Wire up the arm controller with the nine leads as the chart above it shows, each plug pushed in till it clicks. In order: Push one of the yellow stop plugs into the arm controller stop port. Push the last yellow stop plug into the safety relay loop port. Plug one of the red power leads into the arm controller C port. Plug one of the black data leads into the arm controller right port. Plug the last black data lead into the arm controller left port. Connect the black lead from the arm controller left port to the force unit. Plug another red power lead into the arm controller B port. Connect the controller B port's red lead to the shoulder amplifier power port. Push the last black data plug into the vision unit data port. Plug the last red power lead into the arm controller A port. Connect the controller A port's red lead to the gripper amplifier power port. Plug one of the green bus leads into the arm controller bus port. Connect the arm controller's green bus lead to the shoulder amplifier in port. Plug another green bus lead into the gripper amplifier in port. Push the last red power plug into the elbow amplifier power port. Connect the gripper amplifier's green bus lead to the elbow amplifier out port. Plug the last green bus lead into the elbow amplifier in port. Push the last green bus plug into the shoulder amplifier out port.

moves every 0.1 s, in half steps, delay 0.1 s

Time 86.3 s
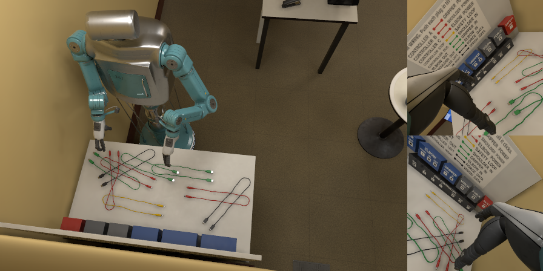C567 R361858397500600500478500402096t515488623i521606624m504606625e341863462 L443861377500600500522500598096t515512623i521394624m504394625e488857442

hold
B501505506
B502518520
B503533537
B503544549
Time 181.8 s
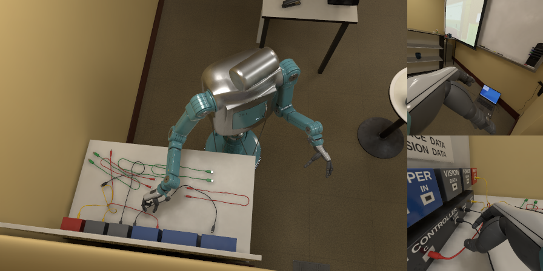C567 R414923318486573433401495515018t515524624i516570626m506543574e448903419 L630897362463558427411500546096t515512623i521394624m504394625e599911462

R627494492499498497500e555522487
R627498487499496497500
R625500485499496497500
R624502482499496497500
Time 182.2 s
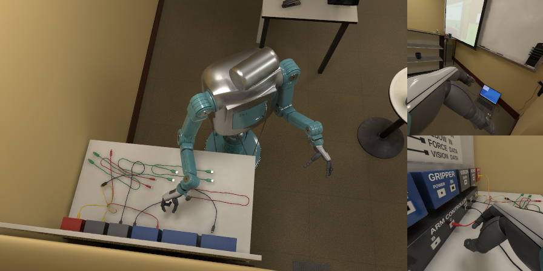C567 R441922316488572432401496513018t515524624i516570626m506543574e461908415 L630896362463558427411500546096t515512623i521394624m504394625e599911462

R623504480499496497500e563510470
R623508478499496497500e563504470
R622510475499496497500e551498462
R621514473499496497500e542492457
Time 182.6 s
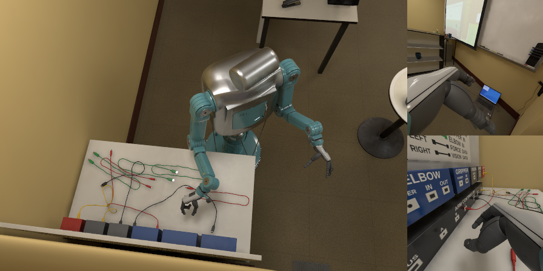C567 R468923312491571431401498511018t515524624i516570626m506543574e474909409 L630896362463558427411500546096t515512623i521394624m504394625e599911462

R617518472499496497500e539486452
R605524470e546484456
R586532470499498497500
R556538472
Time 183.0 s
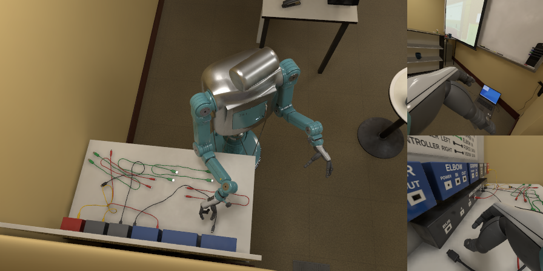C567 R490928305493571430400499509018t515524624i516570626m506543574e484906399 L630897362463558427411500546096t515512623i521394624m504394625e599911462

R527538477
R506524487501498498500
R501508496
R500502500
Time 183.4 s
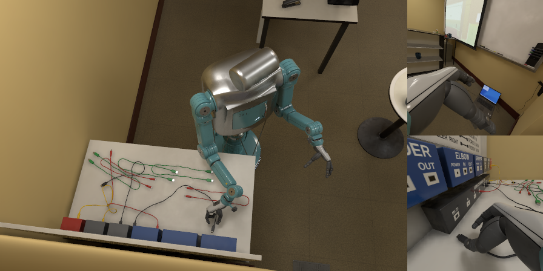C567 R494934302494571430400500508018t515524624i516570626m506543574e488905397 L630896362463558427411500546096t515512623i521394624m504394625e599911462

hold
R499500497
R497506484500498500500
R496516467
R496526467498498499500
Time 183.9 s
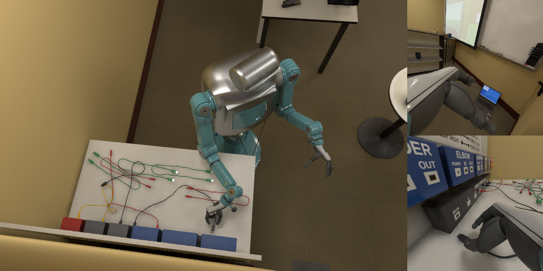C567 R493935300495571430400500508018t515524624i516570626m506543574e488903395 L630896362463558427411500546096t515512623i521394624m504394625e599911462

R497532478
R499530491500498500500
R501524498
R500514500
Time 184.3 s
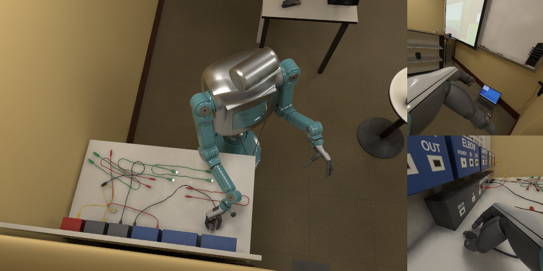C567 R493941296495571429400500507018t515524624i516570626m506543574e489902393 L630896362463558427411500546096t515512623i521394624m504394625e599911462

R499508502
Ri499500500
hold
Rt499501500i499498500
Rt499504500i499495500
hold
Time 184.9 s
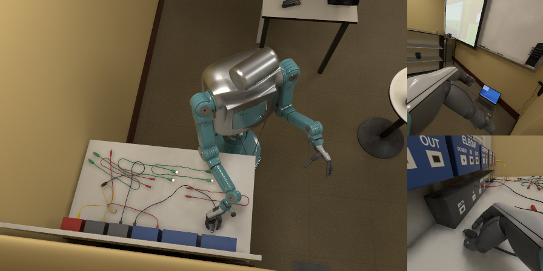C567 R493941296495570429400500506016t516525624i516569626m506543574e489902393 L630896362463558427411500546096t515512623i521394624m504394625e599911462

Rt499505500i500494500
Rt499504500i500493499
Rt499504500i500492499
Rt499504500i500492499
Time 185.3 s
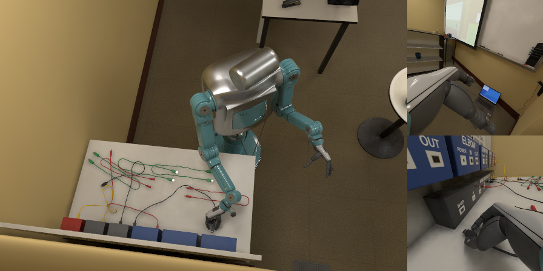C567 R493941296495570429400500506009t516530624i516563626m506543574e489902393 L630896362463558427411500546096t515512623i521394624m504394625e599911462

Rt499504500
Rt499505500i500495500
Rt499510497i501491497
Rt501523491i504479491m500500497
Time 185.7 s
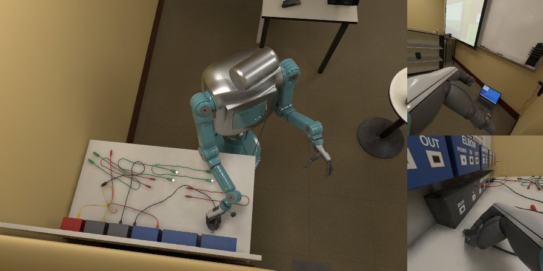C567 R493941296496570429400500506005t516532625i516560626m506543574e489902393 L630896362463558427411500546096t515512623i521394624m504394625e599911462

R500488500t503534484i507468483
R498462499t503533484i506468483m500500497
R478432501500498500500t503528488i504471486m500500497e463502498
R456420506502494501500t503521492i504478491m500500497e440504503
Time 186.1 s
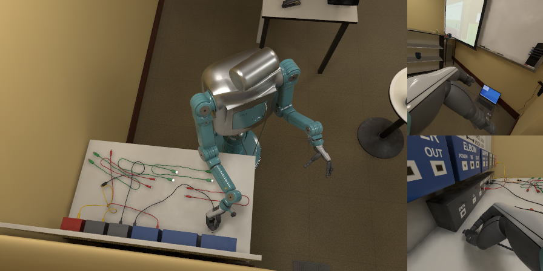C567 R491934296496571429400500506002t515534624i516559625m506543570e486902393 L630897362463558427411500546096t515512623i521394624m504394625e599911462

R434420508502490501500t502517494i503481493m500500497e431504511
R418428511502490501500t503521492i504477490m500500497e427502516
R417440510502492501500m500500497e430498514
R425452509502494501500t503518493i504480491m500500497e439496511
